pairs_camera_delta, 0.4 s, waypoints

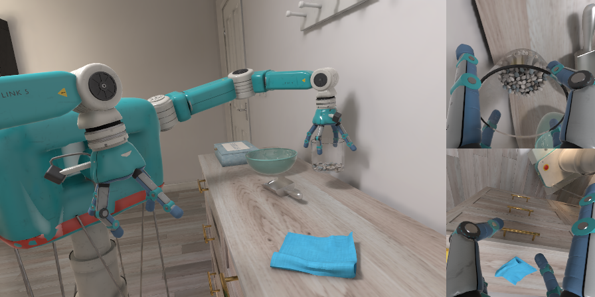R -147 114 492, 23 94 24, 40 -32 86, 64, tips 0 -39 123, 95 0 110, 0 39 123, -90 0 114. L 337 -5 949, 12 97 22, -70 24 -67, 94, tips 0 54 123, 81 0 120, 0 -53 123, -77 0 121. Camera 1215, -9 -98 -20

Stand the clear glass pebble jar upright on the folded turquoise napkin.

R: position x=+0 y=+0 z=+0 grip=+1 thumb thumb_x=+0 thumb_y=+0 thumb_z=+0 index index_x=+2 index_y=+0 index_z=-2 middle middle_x=+0 middle_y=+1 middle_z=+0 ring ring_x=-4 ring_y=+0 ring_z=-4 | L: position x=-39 y=+13 z=-86 rotation rx=-0.2 ry=-3.3 rz=-0.7 grip=-15 thumb thumb_x=+0 thumb_y=-37 thumb_z=-8 index index_x=+4 index_y=+0 index_z=-3 middle middle_x=+0 middle_y=+54 middle_z=-20 ring ring_x=+2 ring_y=+0 ring_z=+1
